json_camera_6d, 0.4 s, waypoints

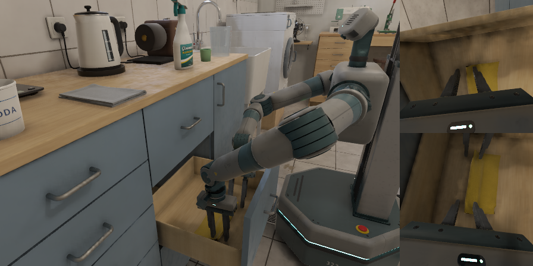R 152 295 1051, -10 99 -3, -90 -8 44, 41. L 72 366 903, 10 92 37, -89 -8 44, 40. Camera 1085, -2 -91 -41
{"right": {"position": [0.152, 0.295, 1.051], "rotation": [-0.432, -0.068, -0.899, -0.897, -0.075, 0.436], "gripper": 0.041}, "left": {"position": [0.072, 0.366, 0.903], "rotation": [-0.434, 0.378, -0.817, -0.895, -0.078, 0.439], "gripper": 0.040}}

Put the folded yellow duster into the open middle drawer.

{"right": {"position": [0.148, 0.296, 1.053], "rotation": [-0.429, -0.064, -0.901, -0.898, -0.084, 0.433], "gripper": 0.041}, "left": {"position": [0.068, 0.367, 0.905], "rotation": [-0.434, 0.379, -0.817, -0.896, -0.085, 0.437], "gripper": 0.040}}
